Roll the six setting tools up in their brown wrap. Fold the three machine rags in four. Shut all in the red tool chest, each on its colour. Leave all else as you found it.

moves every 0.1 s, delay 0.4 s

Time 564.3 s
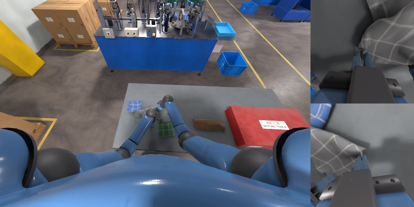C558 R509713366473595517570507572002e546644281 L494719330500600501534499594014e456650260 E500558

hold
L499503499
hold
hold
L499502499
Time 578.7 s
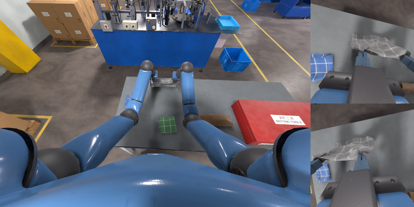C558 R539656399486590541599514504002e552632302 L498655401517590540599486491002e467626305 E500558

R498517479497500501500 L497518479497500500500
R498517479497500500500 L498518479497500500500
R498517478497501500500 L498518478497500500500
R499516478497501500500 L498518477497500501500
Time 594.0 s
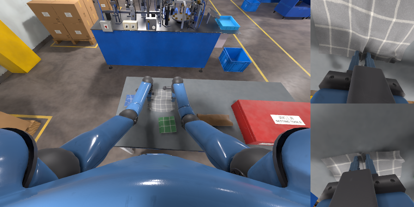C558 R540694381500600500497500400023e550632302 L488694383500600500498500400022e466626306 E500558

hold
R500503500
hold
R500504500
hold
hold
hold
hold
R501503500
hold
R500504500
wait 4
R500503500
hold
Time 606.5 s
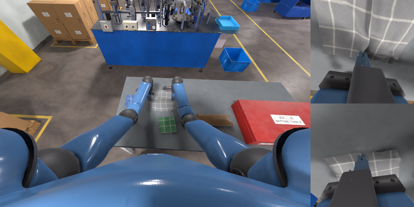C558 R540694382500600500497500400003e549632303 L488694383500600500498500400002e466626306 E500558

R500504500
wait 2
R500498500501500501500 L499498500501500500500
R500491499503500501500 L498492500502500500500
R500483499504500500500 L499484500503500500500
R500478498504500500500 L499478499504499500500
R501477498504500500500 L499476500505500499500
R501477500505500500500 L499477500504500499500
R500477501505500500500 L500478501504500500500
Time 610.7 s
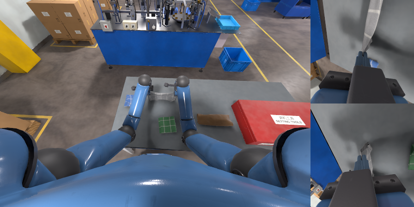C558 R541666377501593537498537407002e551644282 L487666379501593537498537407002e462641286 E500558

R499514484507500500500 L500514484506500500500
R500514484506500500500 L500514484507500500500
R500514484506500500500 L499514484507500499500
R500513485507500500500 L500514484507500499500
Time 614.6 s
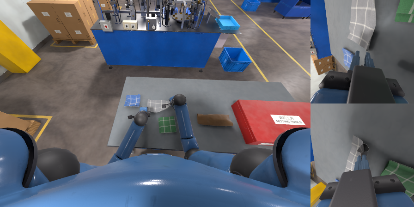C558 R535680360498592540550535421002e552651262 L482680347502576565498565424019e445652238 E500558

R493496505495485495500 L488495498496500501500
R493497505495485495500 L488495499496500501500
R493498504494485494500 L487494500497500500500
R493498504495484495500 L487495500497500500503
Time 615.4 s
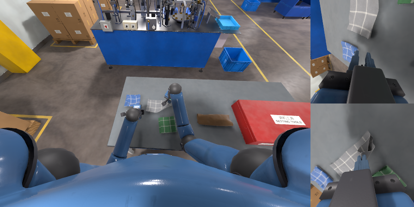C558 R530677365500597523586512450002e548646278 L472675345502582557498557418022e446652239 E500558

R491499503498483498500 L487496503496500500500
R492499502498483498500 L487496503496500500500
R492499502498483497500 L487496502497500500500
R491499502498484497500 L488496502497500500503
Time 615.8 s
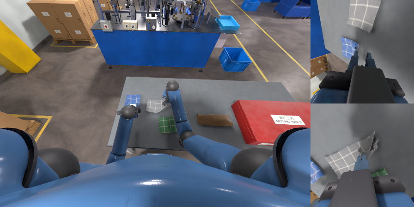C558 R527677366500598518596505472002e546644282 L466673345501585552498552415025e447652242 E500558

R491500501498484498500 L488495503496500501500
R491500501498483498500 L487495503496500501500
R490500501498483498500 L487496503496500500500
R490499500498484497500 L487496502496500500500
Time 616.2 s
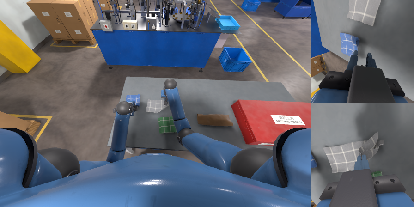C558 R523677367500599515600501498002e544642285 L460671346501588548498548412028e448652245 E500558

R490500500500484497500 L488496502497500500500
R490499500503483497500 L489497503497500500503
R490500499505484496500 L489497503
R489500498505484496500 L489497503498500501500
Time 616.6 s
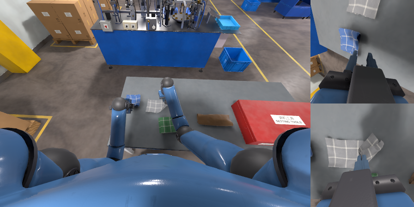C558 R519677368500599511597497524002e542640288 L454669347501591542498542409031e448652251 E500558

R488501496505484497500 L489498503497500501500
R488501495505484497500 L489498503497499500500
R486501494505484497500 L489497503497499500500
R486501493505485496500 L489497503497500500500
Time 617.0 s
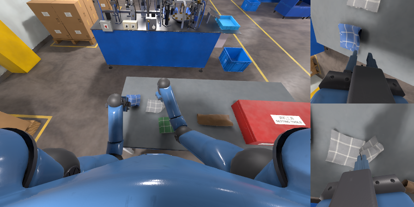C558 R514677368502599515588491547002e540640287 L449668349501592538498538408031e448651255 E500558

R487501494505486497500 L491499502
R488502494504487497500 L492499502498500500504
R491502495503490498500 L494499502
R494501496502493499500 L495499501499500501500
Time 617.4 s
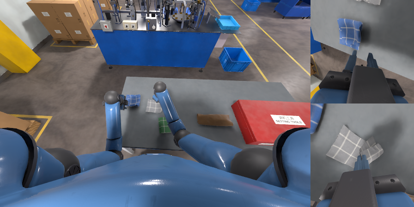C558 R509677366502597523573483566002e539642283 L444667350501594534498534406034e447651260 E500558

R497501498501496499500 L497500501499500501497
hold
hold
hold
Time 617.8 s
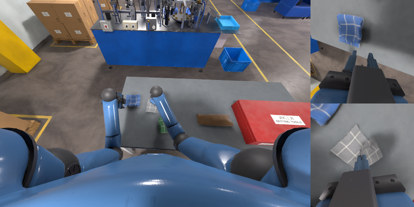C558 R504678363502595530558475578002e539644278 L441667351501595531498531405038e446650263 E500558

hold
hold
hold
R498499498502497499500
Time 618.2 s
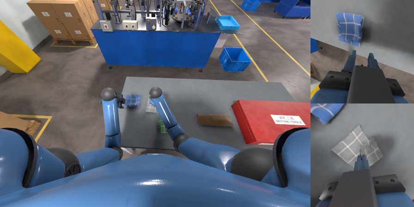C558 R503678363501595531555474579002e538644278 L440667351500595530498530405038e446650264 E500558

R495500496504494497500
R491501494505492496500
R489501494506490496500 L500499499
R489503493507490495500
R488504493507490495500
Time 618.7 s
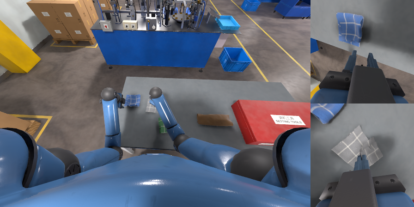C558 R503678363501595532553473580002e539645277 L440667351500595530498530405035e446650264 E500558

R488504493507489495500
R488505493507489495500
R487506493507489495500
R487506493507490495500
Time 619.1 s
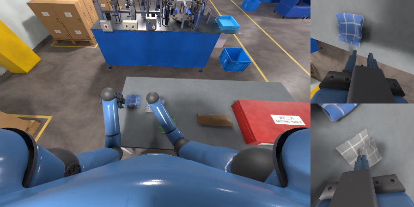C558 R498679360503591540540462583002e539646272 L440667351500595530498530405035e446650264 E500558

R488506493508491495500
R488507494509492495500
R488508495509494495500
R490508495508495496500
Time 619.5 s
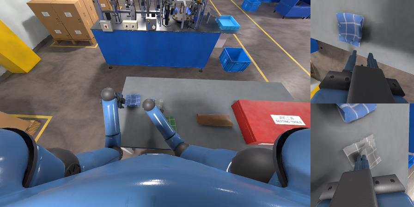C558 R493681357502586550522450584002e539648266 L440667351500595530498530405035e446650264 E500558

R492506496507495497500
R494504497505496497500
hold
hold
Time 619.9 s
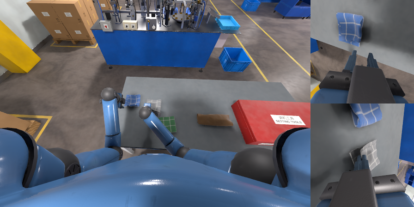C558 R487685354502579561508439579002e541649261 L440667351500595530498530405035e446650264 E500558

hold
hold
R498501499501501500500
R496503498
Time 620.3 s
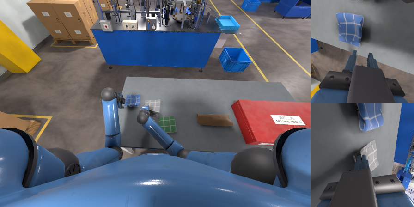C558 R484687353502574567502433574002e541650259 L440667351500595530498530405035e446650264 E500558

R496503498501500500500
R496503499501500500500
hold
hold
hold
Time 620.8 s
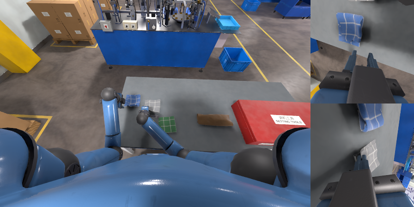C558 R484687353502574568502432574002e541650259 L440667351500595530498530405035e446650264 E500558

R500500500500500500515
R500500500500500500512
hold
hold
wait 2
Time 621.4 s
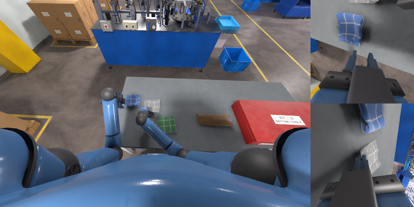C558 R483688352502573568503432573002e541650259 L440667351500595530498530405035e446650264 E500558

hold
hold
hold
hold
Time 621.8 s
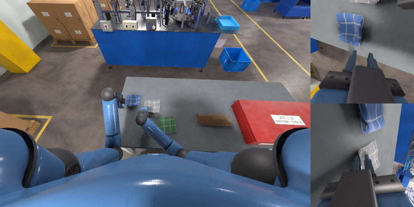C558 R483688352502573568503432573014e541650259 L440667351500595530498530405035e446650264 E500558

R500493493
R500485487500500500505
R502480487498500500500
R505477490495501500506
R515477493492501501500
R524479495490501501504
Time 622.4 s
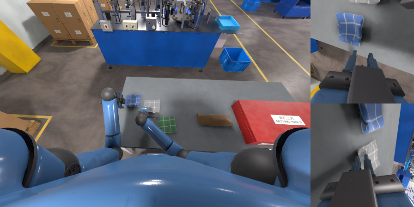C558 R483686350502573568502432573014e541650258 L440667351500595530498530405035e446650264 E500558

R529484495489502501500
R530488496490502501500
R530491498491502501500
R529492499492502501504
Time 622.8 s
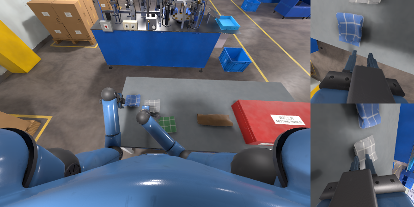C558 R488676346502579561504439579025e543650258 L440667351500595530498530405035e446650264 E500558

R530493500493501501500
R531495501493501500500
R532496501493502500500
R533497502493502501504
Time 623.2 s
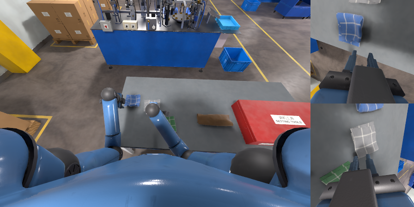C558 R501671345502587549507451587029e545651259 L440667351500595530498530405035e446650264 E500558

R533498502494501501500
R530498501495501500500
R523499500496501500500
R516500501497501500500
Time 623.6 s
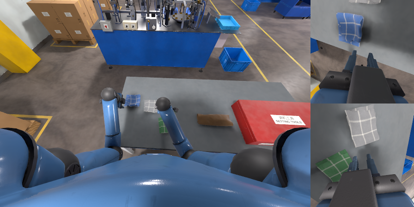C558 R515669345502592539509461592033e548651260 L440667351500595530498530405035e446650264 E500558

R508500501
R502500500
hold
hold
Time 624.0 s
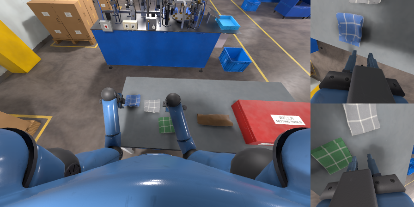C558 R526669346501595532511468594032e550651261 L440667351500595530498530405035e446650264 E500558

L505504505498500500506
L509510511496501500500
L512515515494502500500
L513519517492502500508
L513521517492501500500
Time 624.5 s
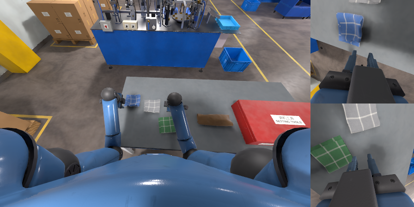C558 R528669346501595532511468594032e550651261 L440667351500595530498530405035e446650264 E500558

L513522515492501501500
L510523511492502501500
L508524507493502500500
L504525504
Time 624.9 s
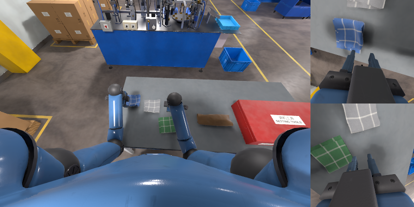C558 R528669346502595532511468594032e550651261 L445674358501598520495520402043e447648271 E500558

L500524501500500500504
L499519499
L500513499
L500507500500500500497
